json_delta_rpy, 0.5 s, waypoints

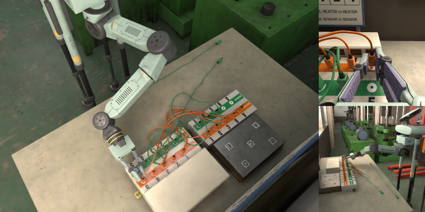R 873 -239 96, 98 0 -21, 0 -100 0, 13. Base. Camera 1114 -344 1009, -41 32 -86, 60 80 1

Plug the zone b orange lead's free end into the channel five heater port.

{"arm": {"position": {"x": -0.7, "y": -0.3, "z": -4.8}, "rotation": {"roll": 0.1, "pitch": 0.2, "yaw": 0.0}, "grip": 0.00}}
